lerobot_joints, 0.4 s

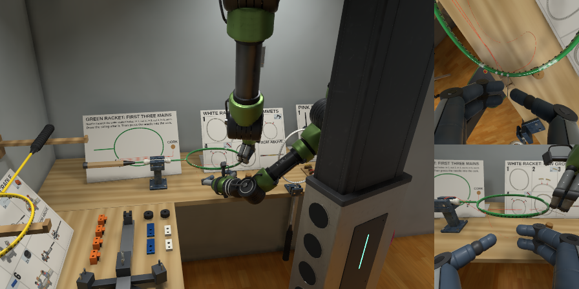R joints -71 9 40 -108 -49 -134, 414 97 911, 92 -30 -24, -28 -95 10, 29, tips 0 -23 130, 12 22 131, -12 22 131. L joints -37 12 70 9 -53 154, 466 -70 908, -3 18 -98, 52 -84 -17, 9, tips 0 14 130, 12 -12 131, -12 -12 130. Torso joints 844. Base. Camera -555 660 1561, 79 -45 -42, -49 -87 3
{"right_j1.pos": -71.4, "right_j2.pos": 9.3, "right_j3.pos": 40.3, "right_j4.pos": -108.0, "right_j5.pos": -49.3, "right_j6.pos": -133.7, "right_grip.pos": 23, "right_thumb_x.pos": 0.0, "right_thumb_y.pos": -23.5, "right_thumb_z.pos": 129.6, "right_index_x.pos": 11.5, "right_index_y.pos": 22.4, "right_index_z.pos": 130.6, "right_middle_x.pos": -11.5, "right_middle_y.pos": 22.5, "right_middle_z.pos": 130.8, "left_j1.pos": -37.4, "left_j2.pos": 11.9, "left_j3.pos": 69.8, "left_j4.pos": 9.4, "left_j5.pos": -52.6, "left_j6.pos": 153.7, "left_grip.pos": 7, "left_thumb_x.pos": 0.0, "left_thumb_y.pos": 13.6, "left_thumb_z.pos": 129.6, "left_index_x.pos": 11.5, "left_index_y.pos": -12.0, "left_index_z.pos": 130.7, "left_middle_x.pos": -11.5, "left_middle_y.pos": -12.1, "left_middle_z.pos": 130.5, "t1.pos": 843.7, "forward.pos": 0.0, "left.pos": 0.0, "turn_left.pos": 0.0}

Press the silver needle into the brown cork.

{"right_j1.pos": -71.4, "right_j2.pos": 9.3, "right_j3.pos": 40.3, "right_j4.pos": -108.0, "right_j5.pos": -49.3, "right_j6.pos": -133.7, "right_grip.pos": 23, "right_thumb_x.pos": 0.0, "right_thumb_y.pos": -23.6, "right_thumb_z.pos": 129.0, "right_index_x.pos": 11.5, "right_index_y.pos": 22.0, "right_index_z.pos": 130.3, "right_middle_x.pos": -11.5, "right_middle_y.pos": 22.3, "right_middle_z.pos": 130.1, "left_j1.pos": -37.8, "left_j2.pos": 12.0, "left_j3.pos": 68.4, "left_j4.pos": 7.8, "left_j5.pos": -50.8, "left_j6.pos": 155.8, "left_grip.pos": 7, "left_thumb_x.pos": 0.0, "left_thumb_y.pos": 13.4, "left_thumb_z.pos": 129.5, "left_index_x.pos": 11.5, "left_index_y.pos": -12.1, "left_index_z.pos": 130.6, "left_middle_x.pos": -11.5, "left_middle_y.pos": -12.2, "left_middle_z.pos": 130.4, "t1.pos": 843.7, "forward.pos": -0.1, "left.pos": 0.0, "turn_left.pos": 0.0}
